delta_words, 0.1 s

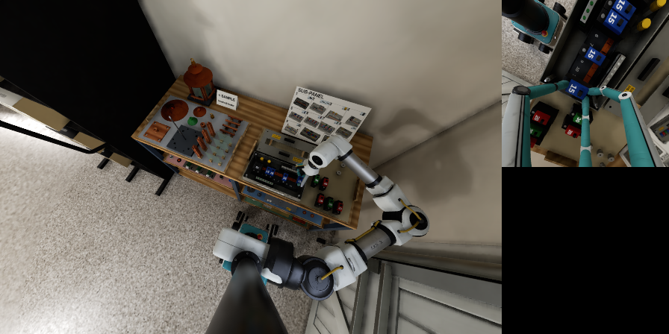R 271 871 291, -2 100 3, 38 -2 93, 30, tips 0 -43 199, 9 6 200, -9 6 199. Base. Camera 989, 0 93 37, 100 1 0

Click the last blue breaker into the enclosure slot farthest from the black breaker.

R left 1 down 17 tipaway 0 close 15t500524496i493484494m507484495 B500500500
